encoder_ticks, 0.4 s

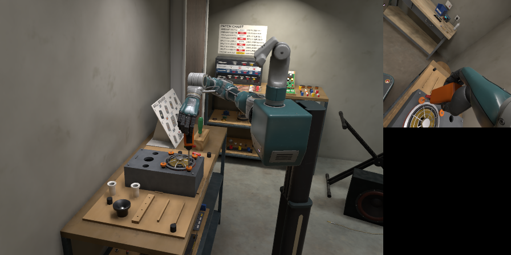R joints 88 76 -63 135 111 -69 -14, 356 -134 324, 9 0 -100, 29 96 2, 37, tips 7 19 124, 21 67 124, 4 73 125, -12 74 120, -28 69 109. Torso joints 762. Base. Camera 469 1100 836, -9 -92 -37, -100 8 2
3045,2912,1327,3582,3311,1260,1893,37,7,19,124,21,67,124,4,73,125,-12,74,120,-28,69,109,762,0,0,2048

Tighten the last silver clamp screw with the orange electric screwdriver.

3070,2900,1301,3545,3382,1240,1774,21,30,57,111,20,57,122,3,62,122,-12,66,119,-27,69,109,761,0,0,2048
